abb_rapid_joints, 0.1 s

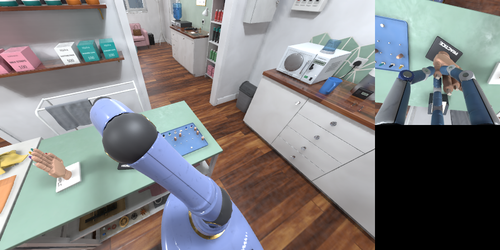R joints -54 31 -36 89 19 65 -56, 494 238 185, 1 0 -100, 35 94 1, 13, tips 0 -14 146, 13 7 147, -12 7 147. Torso joints 526. Base. Camera 13 117 731, 62 -30 -72, -43 -90 0
MoveAbsJ [-54.1,31.1,-35.7,89.5,19.3,65.0,-55.5], vmax, fine, tool0;
g_MoveTo 12.7;
Set_thumb [0.0,-14.4,146.0];
Set_index [12.9,6.6,146.5];
Set_middle [-12.3,7.1,146.5];
Set_torso [525.6];
Set_base [0.0,0.0,0.0];

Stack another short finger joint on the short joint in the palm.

MoveAbsJ [-54.1,31.1,-35.7,89.5,19.3,64.9,-55.6], vmax, fine, tool0;
g_MoveTo 0.1;
Set_thumb [0.0,-7.0,143.1];
Set_index [1.4,0.8,140.3];
Set_middle [0.2,1.8,139.8];
